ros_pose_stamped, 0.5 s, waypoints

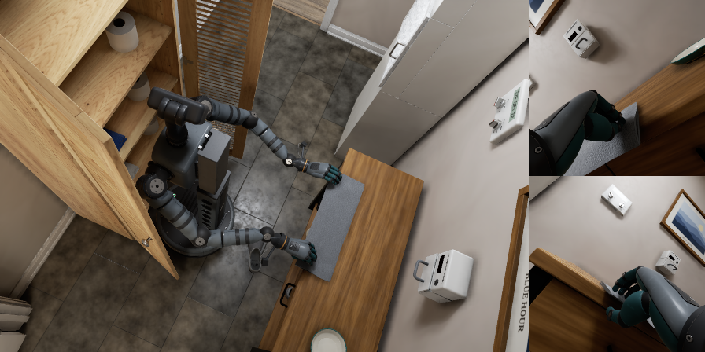R -577 -274 807, -85 -3 -53, -53 -2 85, 33, tips 15 25 124, 21 72 125, 4 73 125, -13 70 122, -27 74 110. L -602 136 833, -67 -3 -74, 74 2 -67, 0, tips 14 -45 123, 23 -51 126, 3 -49 124, -13 -47 122, -28 -49 109. Camera -346 549 2402, 4 -39 -92, -91 -39 13
right_pose: {position: {x: -0.5766, y: -0.2736, z: 0.8074}, orientation: {x: 0.629, y: -0.608, z: -0.338, w: 0.347}}
right_gripper: {position: 0.0331}
right_thumb: {thumb_x: 0.0153, thumb_y: 0.0245, thumb_z: 0.1241}
right_index: {index_x: 0.0213, index_y: 0.0725, index_z: 0.1254}
right_middle: {middle_x: 0.0039, middle_y: 0.0727, middle_z: 0.1253}
right_ring: {ring_x: -0.0125, ring_y: 0.0703, ring_z: 0.1221}
right_little: {little_x: -0.0274, little_y: 0.0737, little_z: 0.1096}
left_pose: {position: {x: -0.6020, y: 0.1364, z: 0.8326}, orientation: {x: -0.648, y: -0.671, z: 0.260, w: 0.249}}
left_gripper: {position: 0.0000}
left_thumb: {thumb_x: 0.0143, thumb_y: -0.0447, thumb_z: 0.1232}
left_index: {index_x: 0.0226, index_y: -0.0507, index_z: 0.1258}
left_middle: {middle_x: 0.0034, middle_y: -0.0492, middle_z: 0.1244}
left_ring: {ring_x: -0.0130, ring_y: -0.0474, ring_z: 0.1215}
left_little: {little_x: -0.0280, little_y: -0.0494, little_z: 0.1091}

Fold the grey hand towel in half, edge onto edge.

right_pose: {position: {x: -0.5801, y: -0.2735, z: 0.8137}, orientation: {x: 0.629, y: -0.608, z: -0.338, w: 0.347}}
right_gripper: {position: 0.0195}
right_thumb: {thumb_x: 0.0154, thumb_y: 0.0296, thumb_z: 0.1243}
right_index: {index_x: 0.0213, index_y: 0.0635, index_z: 0.1255}
right_middle: {middle_x: 0.0039, middle_y: 0.0636, middle_z: 0.1255}
right_ring: {ring_x: -0.0126, ring_y: 0.0602, ring_z: 0.1211}
right_little: {little_x: -0.0277, little_y: 0.0655, little_z: 0.1096}
left_pose: {position: {x: -0.6021, y: 0.1364, z: 0.8324}, orientation: {x: -0.648, y: -0.671, z: 0.260, w: 0.249}}
left_gripper: {position: 0.0001}
left_thumb: {thumb_x: 0.0168, thumb_y: -0.0588, thumb_z: 0.1173}
left_index: {index_x: 0.0202, index_y: -0.0407, index_z: 0.1215}
left_middle: {middle_x: 0.0040, middle_y: -0.0461, middle_z: 0.1228}
left_ring: {ring_x: -0.0130, ring_y: -0.0473, ring_z: 0.1216}
left_little: {little_x: -0.0279, little_y: -0.0499, little_z: 0.1091}
